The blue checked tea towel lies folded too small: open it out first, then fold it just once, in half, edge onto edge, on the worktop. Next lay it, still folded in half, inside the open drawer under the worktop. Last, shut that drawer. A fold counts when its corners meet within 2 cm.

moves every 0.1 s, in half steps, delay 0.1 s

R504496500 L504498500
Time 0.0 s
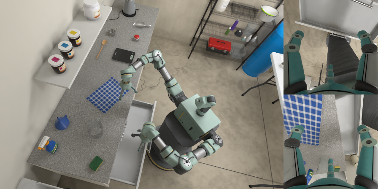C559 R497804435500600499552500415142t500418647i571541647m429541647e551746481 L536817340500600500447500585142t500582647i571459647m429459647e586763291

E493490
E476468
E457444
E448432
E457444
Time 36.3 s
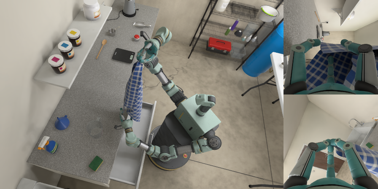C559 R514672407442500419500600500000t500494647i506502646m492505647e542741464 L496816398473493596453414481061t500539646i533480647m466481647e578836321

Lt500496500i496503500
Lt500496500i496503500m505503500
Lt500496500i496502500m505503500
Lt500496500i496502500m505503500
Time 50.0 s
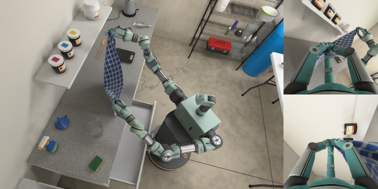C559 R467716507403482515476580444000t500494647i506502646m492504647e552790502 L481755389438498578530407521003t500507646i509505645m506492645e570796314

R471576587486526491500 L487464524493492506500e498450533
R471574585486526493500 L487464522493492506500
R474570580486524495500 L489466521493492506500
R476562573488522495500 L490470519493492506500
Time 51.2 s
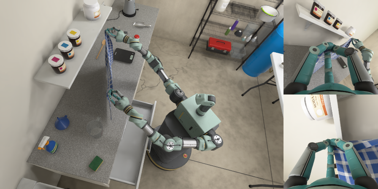C559 R457742537410495544466572440000t500494647i506502646m492504647e559795506 L474745397431499573534411531003t500507646i509505645m506492645e570779325

hold
hold
hold
hold
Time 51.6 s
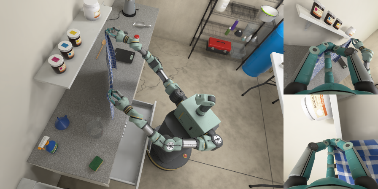C559 R457742537410495544466573440000t500494647i506502646m492504647e559795506 L474745397431499573534411531003t500507646i509505645m506492645e570779325

hold
L509496496
hold
hold
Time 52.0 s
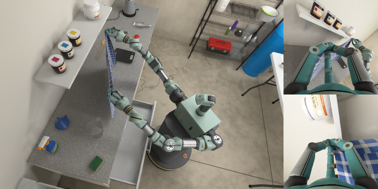C559 R457742537410495544466573440000t500494647i506502646m492504647e559795506 L475745397431499573534411531003t500507646i509505645m506492645e570779325

hold
hold
hold
hold
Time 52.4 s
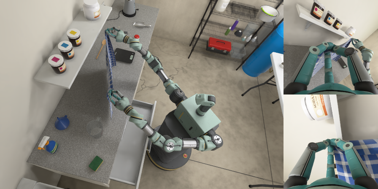C559 R457742537410495544466573440000t500494647i506502646m492504647e559795506 L475745397431499573534411531003t500507646i509505645m506492645e570779325

hold
hold
hold
hold
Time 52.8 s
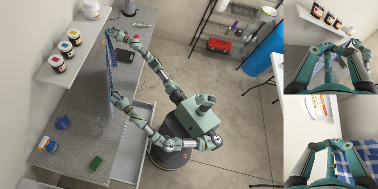C559 R457742537410495544466573440000t500494647i506502646m492504647e559795506 L475745397431499573534411531003t500507646i509505645m506492645e570779325

hold
hold
hold
hold
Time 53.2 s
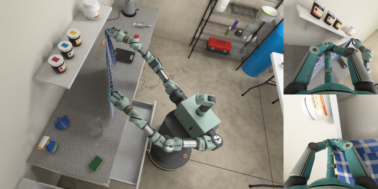C559 R457742537410495544466573440000t500494647i506502646m492504647e559795506 L475745397431499573534411531003t500507646i509505645m506492645e570779325

hold
hold
hold
hold
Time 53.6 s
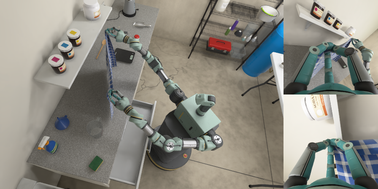C559 R457742537410495544466573440000t500494647i506502646m492504647e559795506 L475745397431499573534411531003t500507646i509505645m506492645e570779325

hold
hold
hold
hold
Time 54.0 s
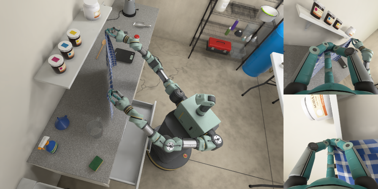C559 R457742537410495544466573440000t500494647i506502646m492504647e559795506 L475745397431499573534411531003t500507646i509505645m506492645e570779325

hold
hold
hold
hold
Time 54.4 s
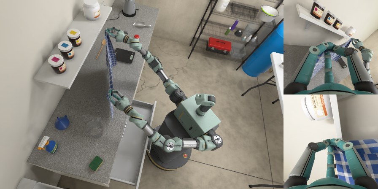C559 R457742537410495544466573440000t500494647i506502646m492504647e559795506 L475745397431499573534411531003t500507646i509505645m506492645e570779325

hold
hold
hold
hold
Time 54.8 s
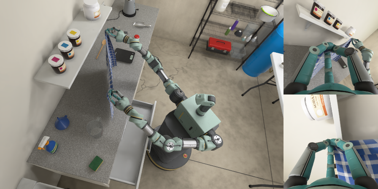C559 R457742537410495544466573440000t500494647i506502646m492504647e559795506 L475745397431499573534411531003t500507646i509505645m506492645e570779325

hold
hold
hold
R506516499500502498500 L510518500498498500500
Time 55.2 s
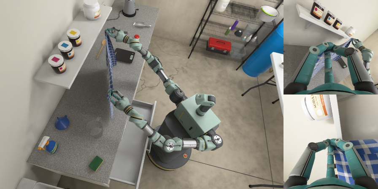C559 R457742537410495544466573440000t500494647i506502646m492504647e559795506 L475745397431499573534411531003t500507646i509505645m506492645e570779325

R510536500499504496500 L512538499496498501500
R516552500498506492500 L516554500494498501500
R518556500498508490500 L518556500494500501500
R525558500498510490500 L521554501494500501500
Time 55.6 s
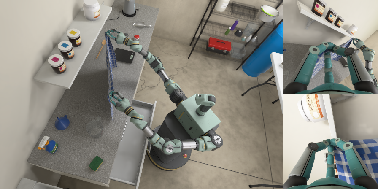C559 R458749537411498546467573440000t500494647i506502646m492504647e562797508 L476751397431500572534412533003t500507646i509505645m506492645e570783322

R531562501497510488500 L525554502494500501500
R546568502496512484500 L531556503494500499500
R556576501495512481500e547520518 L540560505492500500500
R566578501494514477500e547526516 L546560504491500498500
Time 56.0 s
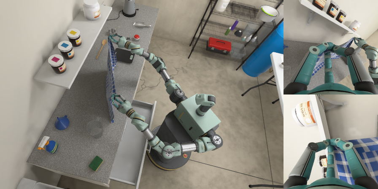C559 R463760537414505552469574441000t500494647i506502646m492504647e569799511 L479761397430503572534414537003t500507646i509505645m506492645e570789316

R572578501493516477500e549522515 L548556505492500500500
R574576501493516477500e548518513 L548552505493500497500
R577576502492518475500e550516513 L548552505493500497500
R576576501492516475500 L551550507493500497500
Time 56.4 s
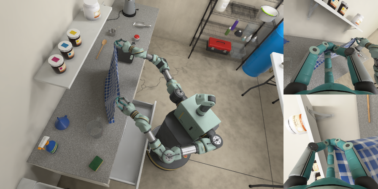C559 R476776538422519559474576441000t500494647i506502646m492505647e580804514 L487772398430507571534415541003t500507646i509505645m506492645e572796308

R576576501492516475500 L551552507491500498500
R576576501492516475500 L551550507
R577576502492516475500 L549550507491500498500
R577576502493516477500e545510506 L547548507493500497500
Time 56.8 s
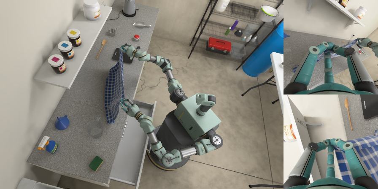C559 R487788538430531564478577440000t500494647i506502646m492505647e586805516 L494780399430510571533416544003t500507646i509505645m506492645e573801305

R574576501494516477500e545508506 L547546507491500498500
R576576501496516476500e544512504 L545546506491500498500
R576576499498514476500e546506504 L543544506491500496500
R576576499501512477500e548506501 L539540507491500496500
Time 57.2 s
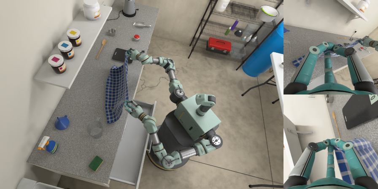C559 R500801539441541569483578440000t500494647i506502646m492505647e595807517 L501788400430514570531418548003t500507646i509505645m507492645e574807303

R575578497501510477500e554502502 L539538507491502496500
R575578497503510477500e551504500 L537538508489502496500
R577578496503510477500e549504499 L536538506488500495500
R577578496503510477500e547504497 L534536506488500495500
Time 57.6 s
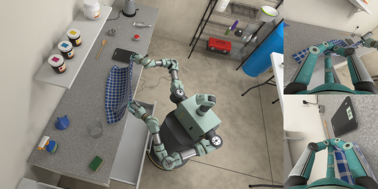C559 R512815539451547573490580441000t500494647i506502646m492504647e604808517 L507796402431520570530420553003t500507646i509506645m507492645e575809301

R577578496503510477500e547502497 L534536506490500494500
R577576496503510477500e544504496 L534536506491500496500
R575578497503510477500e538502495 L535538508491500496500
R575578497503510477500e538504495 L535538508489500496500
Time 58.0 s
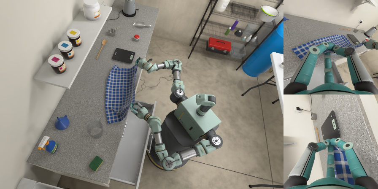C559 R526829538462552577498582443000t500494647i506502646m492505647e613809516 L512802403431526568527423557003t500507646i509506645m507492645e575810300

R575578497503510477500e534504494 L534536506488500495500
R573576497503510479500e534508494 L534534506488500495500
R571572498503510479500e525506494 L532534507491500496500
R565566497502510481500 L530530505491500496500m524526469
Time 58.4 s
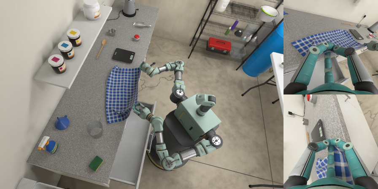C559 R537842538472554579505583445000t500494647i506502646m491506648e620810515 L517809404432532566525426562003t500507646i509506645m507492645e576810300

R557556497502508483500e512488499 L528528506493500497500
R547546499503506487500e503468503 L523520503493500497500
R539536499502504489500e495456505 L519518502495500497500
R527524500501504494500e495468505
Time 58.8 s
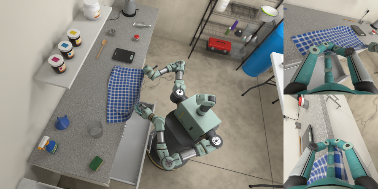C559 R547852537481555581511584446000t500494647i506502646m491505648e623808515 L521814405433536565524428565003t500507646i509506645m507492645e576811301

Re493480504
R506502501500502498500 L504498499
hold
hold
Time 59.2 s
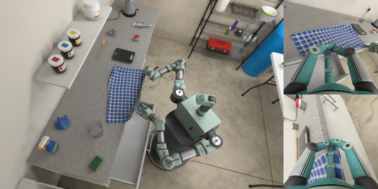C559 R549855537483556581512583446000t500494647i506502646m491505647e622804515 L522816405433537564523428566003t500507646i509506645m507492645e575811301

hold
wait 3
R490478500501498504500 L497488497500500502500
R475458500500496510500e494496501 L491478496505500503500
R456434498498492517500e490494500 L483466496507500504500
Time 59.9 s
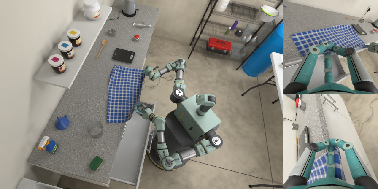C559 R549854537483556581512583446000t500494647i506502646m491505647e622803515 L522815405433537564523428566003t500507646i509506645m507492645e575811301

R444418499497492521500e493494504 L478462495509500504500
R438408498497490521500e482492504 L474458494509500504500
R434404499497490523500e479494505 L472456494512500505500
R434402499497490523500e475490506 L472454494512500505500
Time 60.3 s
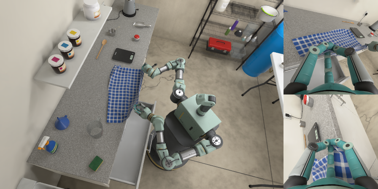C559 R540842537474555580505583445000t500494647i506502646m492505647e621802516 L518810405432533566525426563003t500507646i509506645m507492645e575810301

R432400500496490526500e473494506 L472454494512500505500
R434400499496490526500e466492506 L474454494512500505500
R434400499496490526500e462498505 L474454494512500505500
R434400497498490525500e458496506 L474452494512500505500
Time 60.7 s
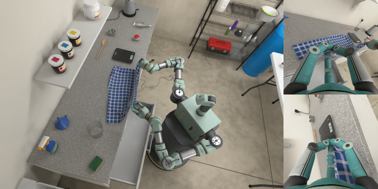C559 R528826537462552576497582443000t500494647i506502646m492505647e616801516 L513803404431527568527423558003t500507646i509506645m507492645e575810301

R434402499498490525500e454500505 L472454494512500505500
R432404498498488525500e449498504 L472454494512500505500
R432402500498488525500e445504503 L472454496512500505500
R430402498500488525500e441500502 L472452496512500505500
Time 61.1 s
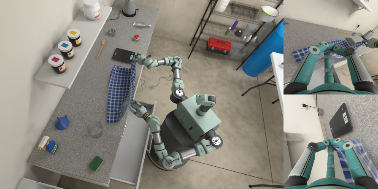C559 R516810537451548573489580441000t500494647i506502646m492505647e609800517 L508795403431520569529420553003t500507646i509506645m507492645e575809302

R430406498500488525500e438502500 L472454496510500506500
R425410497502488524500e436498499 L472456494509500504500
R423412498504486524500e431502496 L472456494507500504500
R421414498506484523500 L472456494509500502500
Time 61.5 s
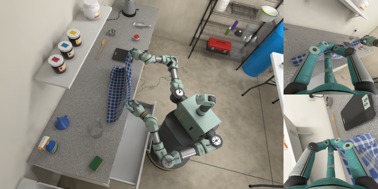C559 R503795537440541569483577439000t500494647i506502646m492505648e599800517 L502788403430514570531418548003t500507646i509506645m507492645e574807304

R419414498507484523500 L472456496507500503500
R419416498508484525500 L474456496507500503500
R417416497508484525500 L474454496507500503500
R418416499508484525500e431494485 L474456494507500503500
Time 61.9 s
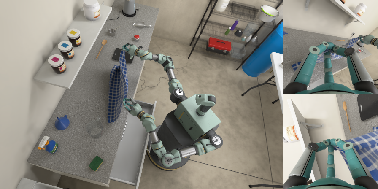C559 R489781537429531564479577439000t500494647i506502646m492505648e588799516 L497781402430511571532416544003t500507646i509506645m507492645e573803306

R417416497508484525500e428496482 L472456496507502503500
R418416499508484525500e426494481 L472456496507502503500
R419418496508484525500 L472456496507500503500
R421422498507486523500 L474456496507500503500
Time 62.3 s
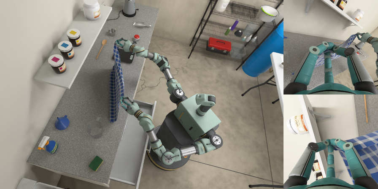C559 R474767536420518558474576440000t500494647i506502646m492505648e577798514 L492774402431508572534415541003t500507646i509506645m507492645e572799308

R427426497507486521500 L476460495507500503500
R436434499507488519500 L481462496
R446442498504490518500 L483470496504500501500
R456450498504492516500 L487474497
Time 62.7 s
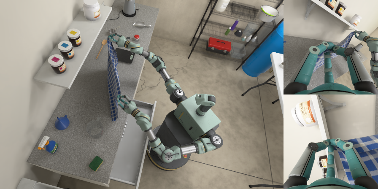C559 R460755536414506551470575441000t500494647i506502646m492505648e566795509 L487768401431504572534414538003t500507646i509506645m507492645e571795311

R465458498503492514500 L491478498504500501500
R471464499504494509500 L493480497
R479472499502496508500 L496484499
R487480499501498506500 L500488498
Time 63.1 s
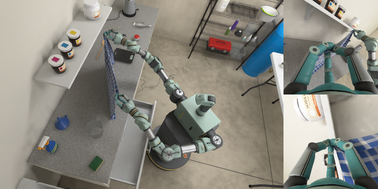C559 R453748536412499547467573441000t500494647i506502646m492505648e559794506 L484764401431503572535414536003t500507646i509506645m507492645e571792313

hold
hold
hold
hold
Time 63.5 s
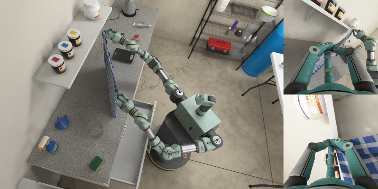C559 R450746536412496546466573441000t500494647i506502646m492505648e557793505 L483763401431502572535413536003t500507646i509506645m507492645e571791314

hold
hold
hold
hold
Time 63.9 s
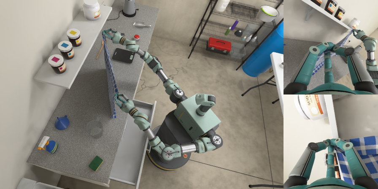C559 R450746536412496546466573441000t500494647i506502646m492505648e557793505 L483763401431502572535414536003t500507646i509506645m507492645e571791314

hold
hold
hold
hold
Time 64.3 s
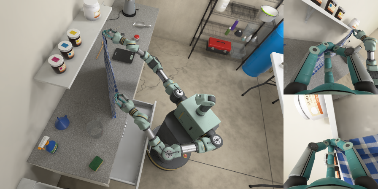C559 R451746536412496546466573441000t500494647i506502646m492505648e557793505 L483763401431502572535414536003t500507646i509506645m507492645e571791314

hold
hold
hold
hold
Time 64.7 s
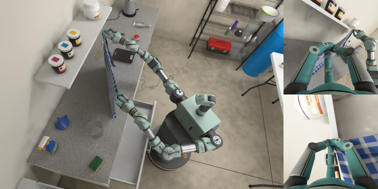C559 R451746536412496546466573441000t500494647i506502646m492505648e557793505 L483763401431502572535414536003t500507646i509506645m507492645e571791314

hold
hold
hold
hold
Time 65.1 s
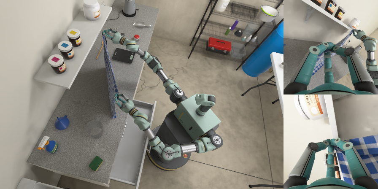C559 R451746536412496546466573441000t500494647i506502646m492505648e557793505 L483763401431502572535414536003t500507646i509506645m507492645e571791314

hold
hold
hold
hold
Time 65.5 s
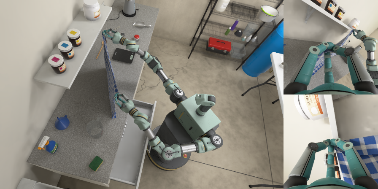C559 R451746536412496546466573441000t500494647i506502646m492505648e557793505 L483763401431502572535414536003t500507646i509506645m507492645e571791314

hold
hold
hold
hold
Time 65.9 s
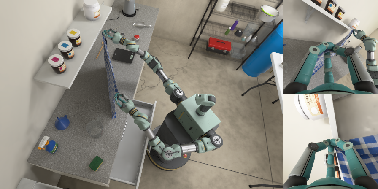C559 R451746536412496546466573441000t500494647i506502646m492505648e557793505 L483763401431502572535414536003t500507646i509506645m507492645e571791314

hold
hold
hold
hold
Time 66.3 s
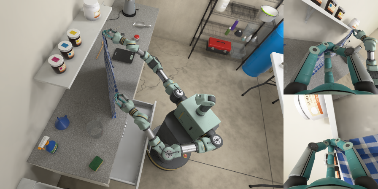C559 R451746536412496546466573441000t500494647i506502646m492505648e557793505 L483763401431502572535414536003t500507646i509506645m507492645e571791314

hold
R501494498500498500500 L499478494503500503500
R497494497499496502500 L491458490
R495494497499494502500 L485438487505500505500
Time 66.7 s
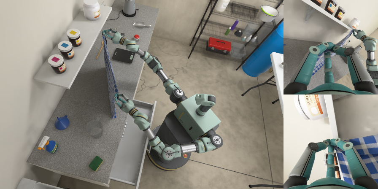C559 R450746536411496546466573441000t500494647i506502646m492505648e557793505 L483763401431502572535414536003t500507646i509506645m507492645e571791314

R495494497499494502500 L484432485505502505500
R495494497498494500500 L484434485505502505500
R495494495498494500500 L486434485505502505500
R495494495496494501500 L487440487505500505500
